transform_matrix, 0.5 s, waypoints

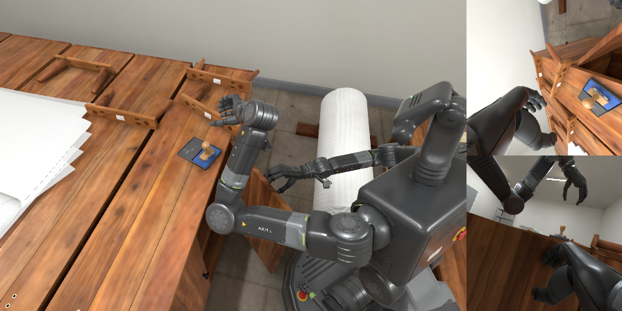R 431 161 272, 4 80 -60, 45 52 72, 52, tips 15 13 124, 21 79 125, 4 81 125, -12 81 122, -27 83 109. L 595 303 590, 62 61 -50, -57 78 24, 56, tips 15 -11 124, 21 -82 126, 4 -82 125, -13 -83 121, -27 -85 109. Camera 41 576 1182, 53 -31 -79, -51 -86 0
right matrix: -0.890 0.455 0.040 0.431 0.303 0.522 0.798 0.161 0.342 0.722 -0.602 0.272; gripper: 0.052; thumb: 0.015 0.013 0.124; index: 0.021 0.079 0.125; middle: 0.004 0.081 0.125; ring: -0.012 0.081 0.122; little: -0.027 0.083 0.109
left matrix: -0.541 -0.570 0.619 0.595 -0.134 0.785 0.605 0.303 -0.830 0.244 -0.501 0.590; gripper: 0.056; thumb: 0.015 -0.011 0.124; index: 0.021 -0.082 0.126; middle: 0.004 -0.082 0.125; ring: -0.013 -0.083 0.121; little: -0.027 -0.085 0.109

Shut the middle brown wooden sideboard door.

right matrix: -0.877 0.477 0.066 0.431 0.335 0.507 0.794 0.247 0.345 0.718 -0.605 0.271; gripper: 0.054; thumb: 0.015 0.012 0.124; index: 0.021 0.081 0.125; little: -0.028 0.084 0.109
left matrix: -0.541 -0.570 0.619 0.596 -0.134 0.785 0.605 0.304 -0.831 0.244 -0.501 0.590; little: -0.028 -0.085 0.109
